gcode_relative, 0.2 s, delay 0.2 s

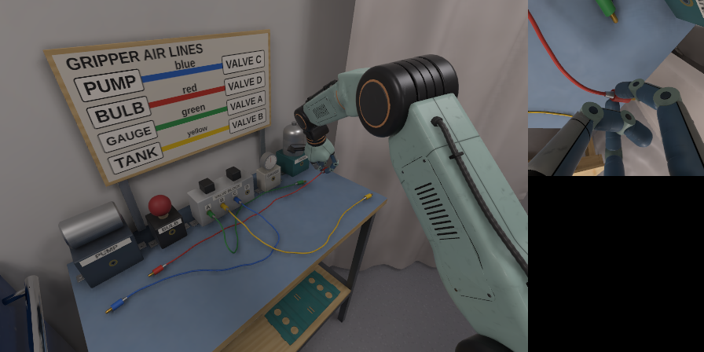R 435 -453 83, -6 -40 -92, -12 -91 40, 19, tips 0 28 101, 11 1 142, -12 2 142. Base. Camera 142 269 564, 51 -66 -55, -80 -60 -3

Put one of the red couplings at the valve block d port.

G91 G1 X1.8 Y16.7 Z8.4 A0.5 B0.1 C7.9 S3.9
